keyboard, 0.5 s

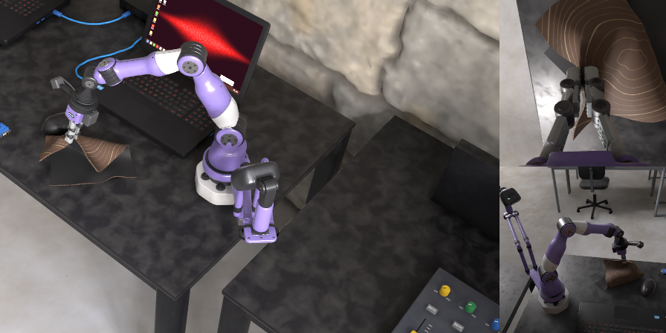R -284 1380 1336, -27 96 -1, 56 17 81, 3. Camera 2234, 9 73 68, 99 -12 0

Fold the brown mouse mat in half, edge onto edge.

> d10 f35 s4 i4 q7 l4 x3
